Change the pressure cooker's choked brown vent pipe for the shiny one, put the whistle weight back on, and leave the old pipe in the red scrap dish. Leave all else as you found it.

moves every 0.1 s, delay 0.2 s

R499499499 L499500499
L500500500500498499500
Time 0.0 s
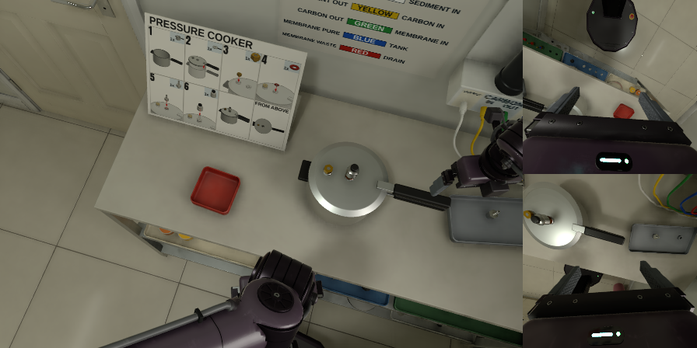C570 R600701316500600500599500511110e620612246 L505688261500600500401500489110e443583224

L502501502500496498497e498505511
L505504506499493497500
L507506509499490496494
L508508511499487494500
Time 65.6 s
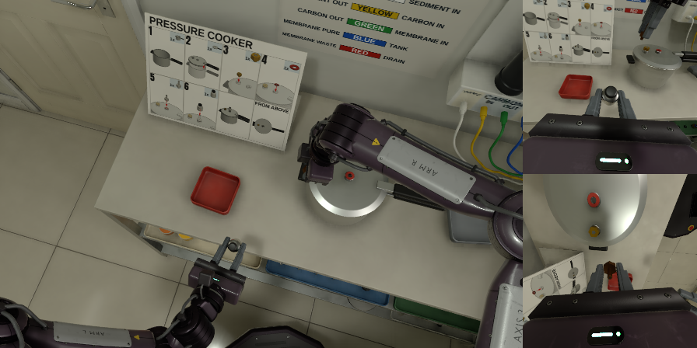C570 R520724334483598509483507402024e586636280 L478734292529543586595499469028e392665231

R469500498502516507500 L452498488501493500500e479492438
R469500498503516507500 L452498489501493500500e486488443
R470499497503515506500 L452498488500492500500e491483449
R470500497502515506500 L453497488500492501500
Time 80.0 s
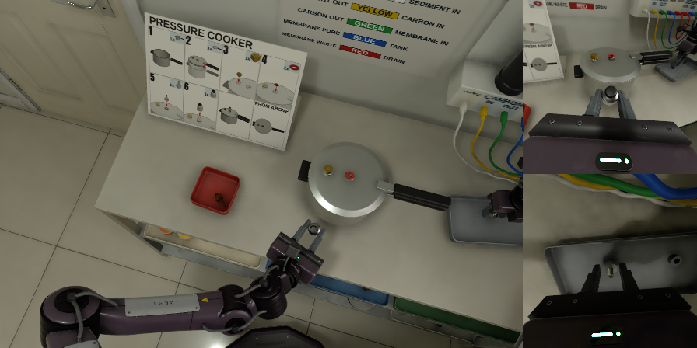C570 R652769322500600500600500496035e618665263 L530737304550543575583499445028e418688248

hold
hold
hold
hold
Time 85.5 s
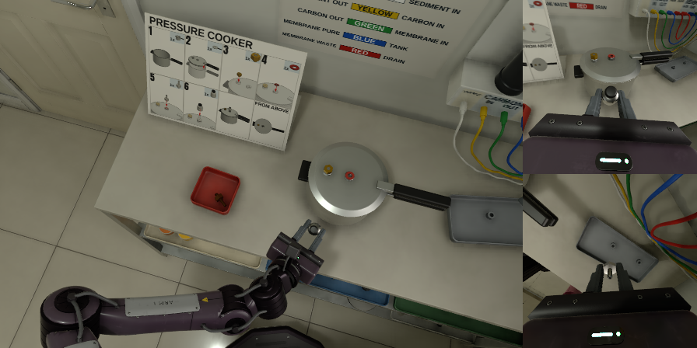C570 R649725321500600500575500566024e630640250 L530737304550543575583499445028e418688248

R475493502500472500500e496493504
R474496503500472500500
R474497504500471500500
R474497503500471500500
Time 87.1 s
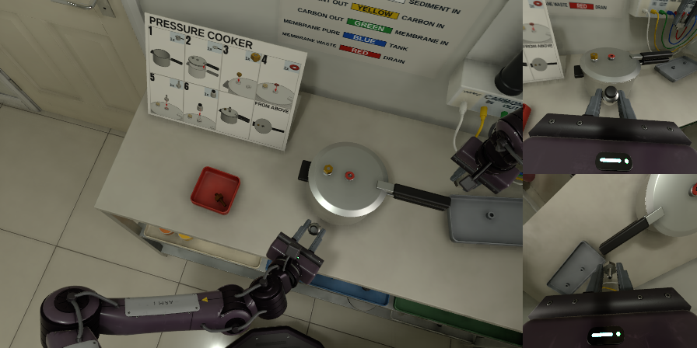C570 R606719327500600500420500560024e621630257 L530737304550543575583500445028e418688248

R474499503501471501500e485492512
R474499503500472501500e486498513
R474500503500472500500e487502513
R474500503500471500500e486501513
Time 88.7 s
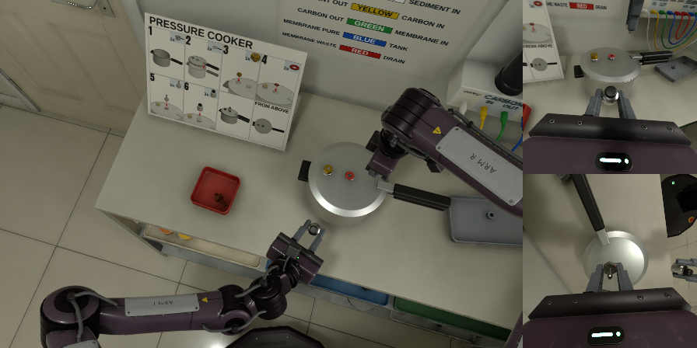C570 R560720335500600499459500409024e595626274 L530737304550543575583500445028e418688248

R486511501500472500500e487512509
R492518500500472501500e492516508
R497521499500475501500e495515506
R500521498500480500500
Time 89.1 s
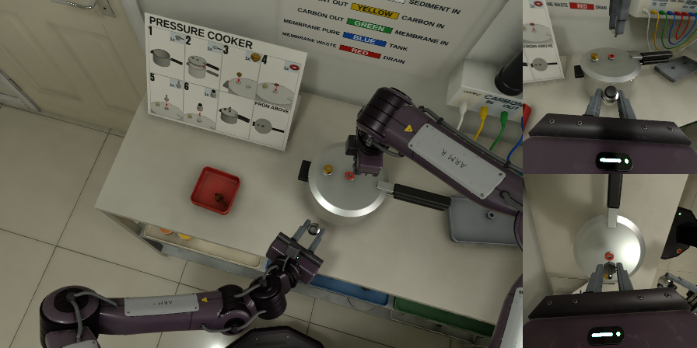C570 R552724336500600500502500400024e590630277 L529737304550543575583499445028e418689248

R501516498501489500500
R500511498501496500500
R500505498
hold
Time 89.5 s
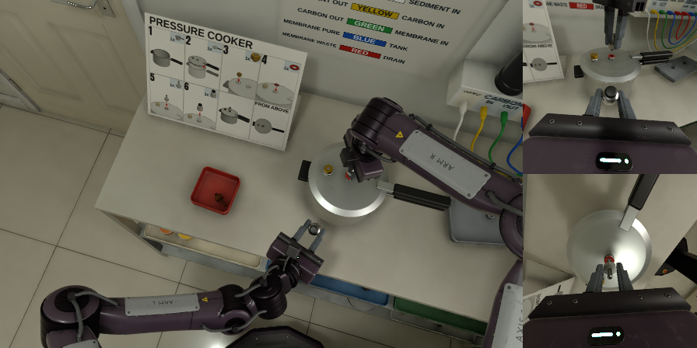C570 R552733336500600500526500403024e590633278 L530737304550543575583499445028e418689248

hold
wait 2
R500499499
R501500500
hold
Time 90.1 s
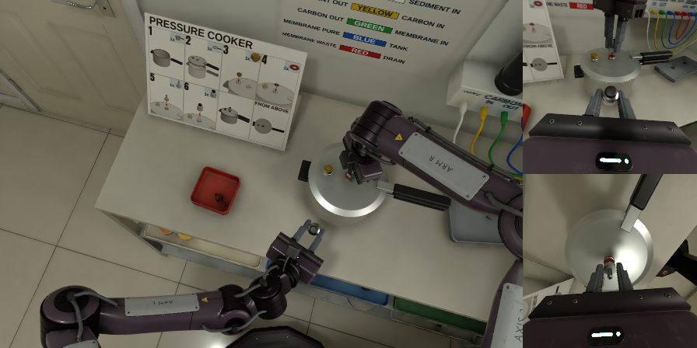C570 R552734336500600500526500404024e590633278 L530737304550543575583499445028e418689248

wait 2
R499500498
R499502498
R499503498
R500503498
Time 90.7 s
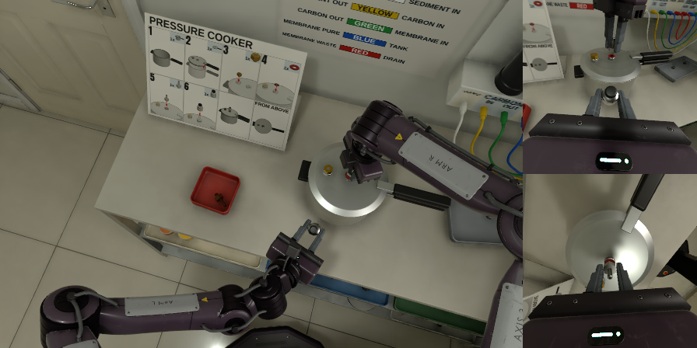C570 R552735337500600500526500404024e590634278 L530737304550543575583499445028e418689248

hold
hold
hold
R499499499
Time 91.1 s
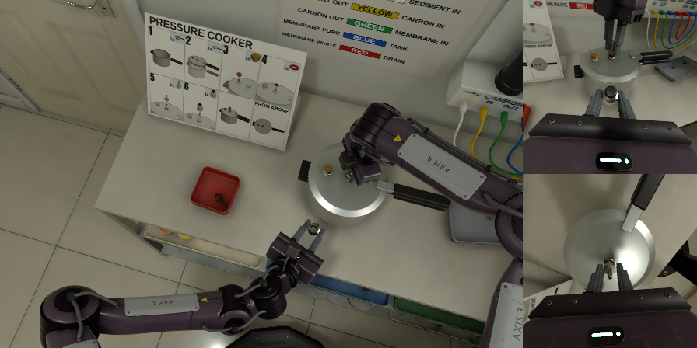C570 R552736336500600500526500404024e590634278 L530737304550543575583499445028e418689248

R499500500
hold
hold
hold
hold
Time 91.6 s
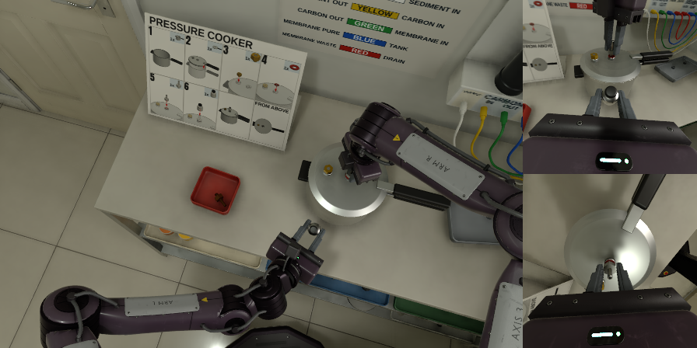C570 R552736337500600500527500404024e589635279 L530737304550543575583499445028e418689248

hold
R500500498
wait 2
R499500499
R499501499
hold
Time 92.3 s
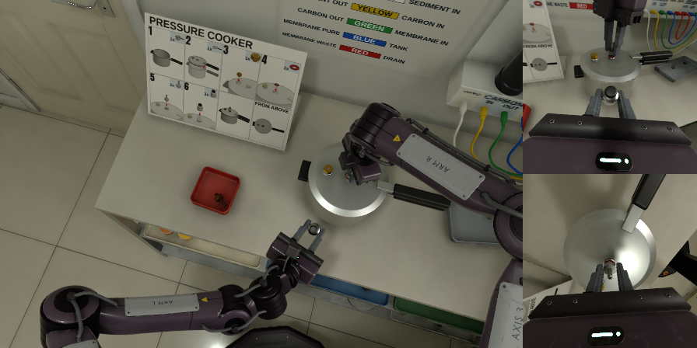C570 R552737337500600500526500404024e589635279 L530737304550543575583499445028e418689248

R500500499500500500500
hold
hold
R500499499
hold
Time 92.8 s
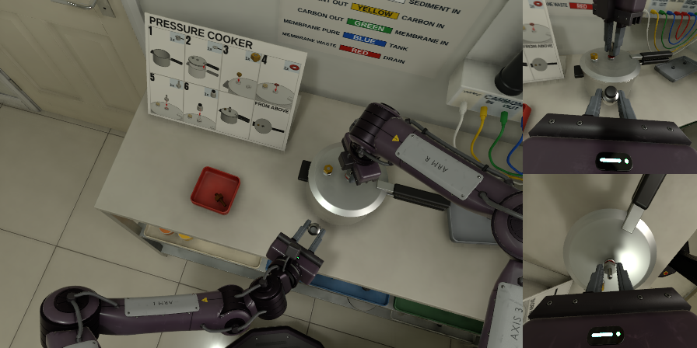C570 R552737337500600500526500404024e589635279 L530737304550543575583499445028e418689248

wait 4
R500500499
hold
R500501499500505500500
R500502499500514500500
R500502499500521500500
R500502499500523500500
R500501499500528500500
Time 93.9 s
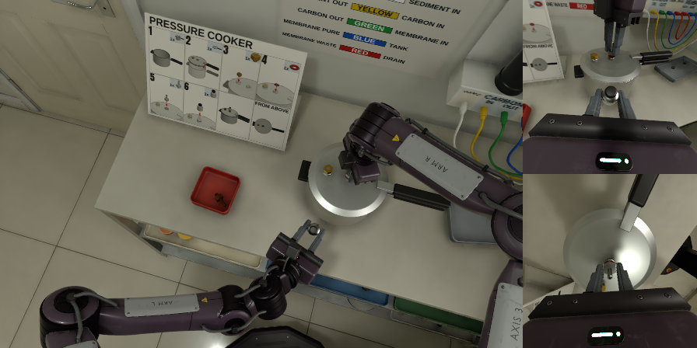C570 R552737337500600500513500401024e589637279 L530737303550542575583499445028e418689248

R500501499500538500500
R500501499500544500500
R500502499500546500500
R500501499500546500500
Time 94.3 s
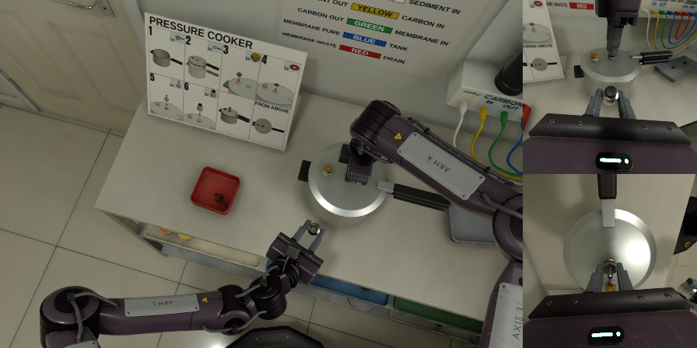C570 R552737337500600500464500407024e591640279 L530737304550543575583499445028e418689248

R500501499500546500500
R500501499500546500500
R500501499500546500500
R500501499500547500500
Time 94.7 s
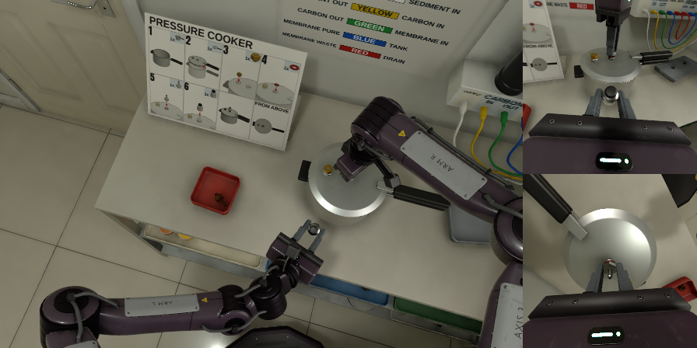C570 R552737337500600500413500451024e592645279 L530737304550543575583499445028e418689248

R499501499500547500500
R499501499500546500500
R499501499500546500500
R499501499500546500500
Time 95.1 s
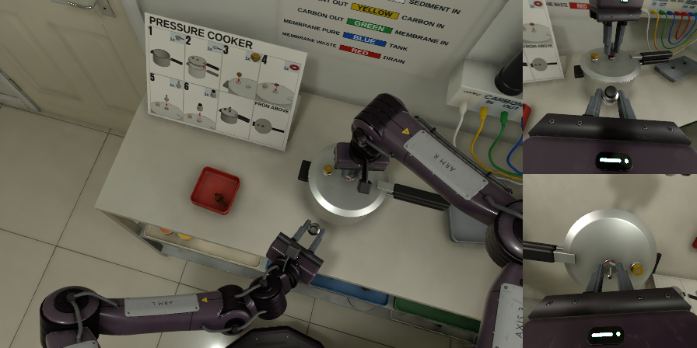C570 R552737337500600500402500519024e593649279 L530737303550543575583499445028e418689248

R499501499500546500500
R499501499500546500500
R499501499500546500500
R499501499500546500500
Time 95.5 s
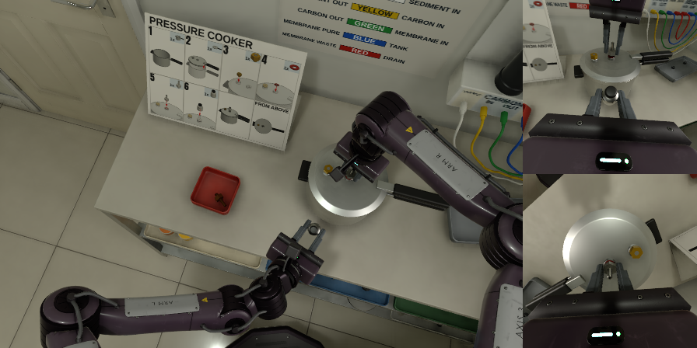C570 R552737337500600500437500578024e594653279 L530737303550543575583500445028e418689248

R499501499500546500500
R499501499500547500500
R499501499500546500500
R499501499500546500500
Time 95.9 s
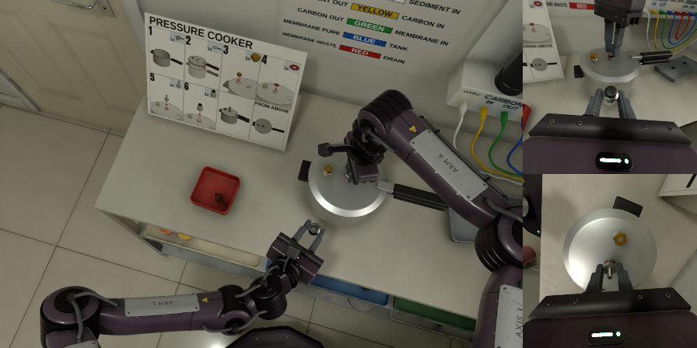C570 R552737337500600500501500600024e594656279 L530737303550543575583500445028e418689248

R499501499500546500500
R499501499500546500500
R499501499500546500500
R499502499500546500500
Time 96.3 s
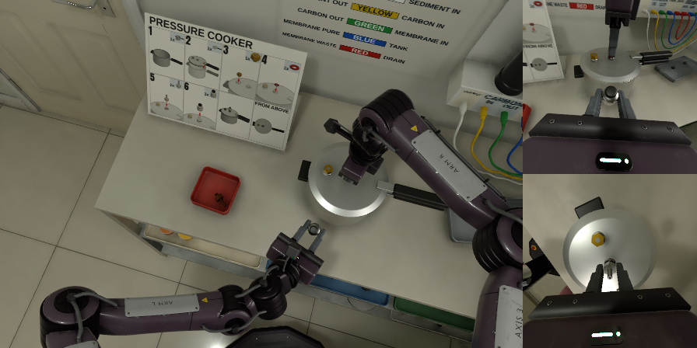C570 R552737337500600500565500576024e594657279 L530737303550543575583500445028e418689248

R499502499500546500500
R499501499500546500500
R499501499500546500500
R499501499500536500500
